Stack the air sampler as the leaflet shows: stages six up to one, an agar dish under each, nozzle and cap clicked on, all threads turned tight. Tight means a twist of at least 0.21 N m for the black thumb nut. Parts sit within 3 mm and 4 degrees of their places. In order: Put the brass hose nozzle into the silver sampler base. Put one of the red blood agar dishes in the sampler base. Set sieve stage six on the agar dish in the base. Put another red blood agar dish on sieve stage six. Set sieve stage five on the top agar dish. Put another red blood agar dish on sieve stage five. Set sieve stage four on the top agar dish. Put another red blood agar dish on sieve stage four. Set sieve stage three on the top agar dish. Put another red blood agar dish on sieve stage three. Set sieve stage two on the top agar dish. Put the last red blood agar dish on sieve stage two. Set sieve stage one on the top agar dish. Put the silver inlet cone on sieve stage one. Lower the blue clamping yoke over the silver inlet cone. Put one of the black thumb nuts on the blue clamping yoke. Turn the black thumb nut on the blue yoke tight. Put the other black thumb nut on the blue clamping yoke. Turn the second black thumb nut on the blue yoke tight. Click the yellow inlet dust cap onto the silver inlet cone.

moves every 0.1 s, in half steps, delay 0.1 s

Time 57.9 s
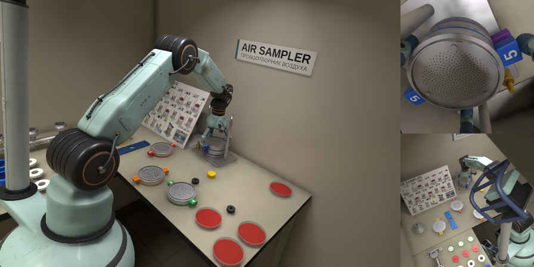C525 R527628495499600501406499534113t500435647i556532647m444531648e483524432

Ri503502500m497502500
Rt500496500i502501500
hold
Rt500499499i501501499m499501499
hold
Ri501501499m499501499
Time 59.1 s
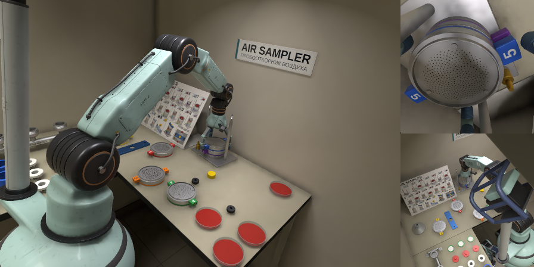C525 R527627495499600501406499534124t500430646i560535646m439535647e483523432

R500432500
R498412499
R498398499
R503392497
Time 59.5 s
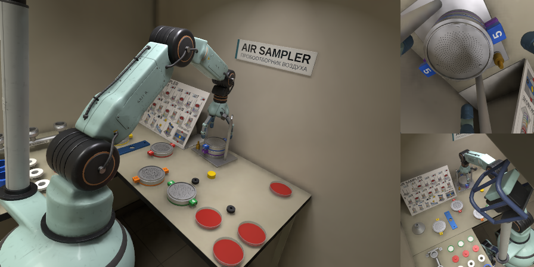C525 R527611495499600501406499534124t500430646i560535646m439535647e481518429

R506392494t500503500i498499500m501499500
R515410486498502499500t500511500i491495500m510495500
R526432477498504499500i491495500
R543466465500506500500i495497500m508496500
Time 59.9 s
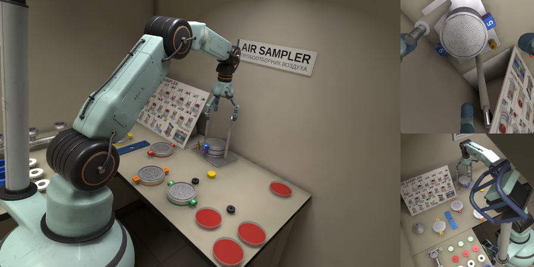C525 R530589493500600501406500535113t500436647i556532646m444532647e478512424

R557494453500508500500t500498500i497498500
R564524445500508500500t500497500
R569546440500510500500t500499500
R574556439498510499500t500500501i498499500m501499500
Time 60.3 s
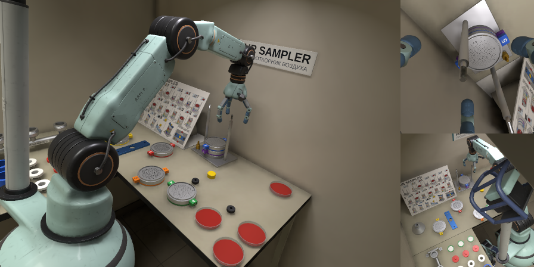C525 R542590482500600501408499540105t500437647i552530646m448530647e482512420

R574558439498510499500t500506501i491495501m508495500
R572558439498510499500t500503500i497499500m502499500
R572558437500510500500i502501500m499501500
R574558438501510498500
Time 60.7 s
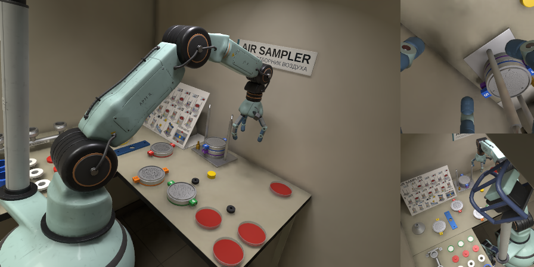C525 R558603469499600500412499547096t500442647i547527647m453528647e491516417

R574556438499510497500
R572556439498510499500
R572558437498510499500
R572558439501510498500
